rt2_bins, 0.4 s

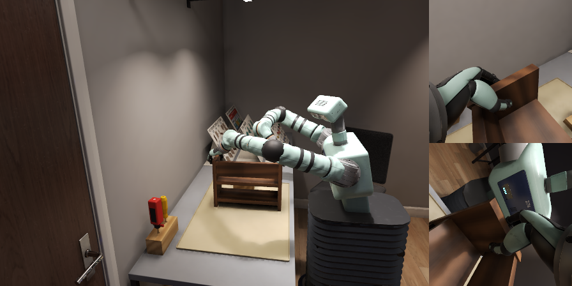R 351 4 235, -1 34 -94, -100 -3 0, 24, tips 12 20 104, 18 57 105, 3 56 105. L 677 14 235, 1 -42 -91, -100 -2 0, 23, tips 13 -21 104, 18 -56 105, 4 -56 105. Base. Camera 338 1479 821, 22 -93 -31, -98 -22 -4

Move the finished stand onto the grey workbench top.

0 128 128 128 128 128 128 212 128 130 128 128 124 128 128 128 127 128 128 128 128 128 128 209 128 125 128 128 128 127 128 127 128 128 128 128
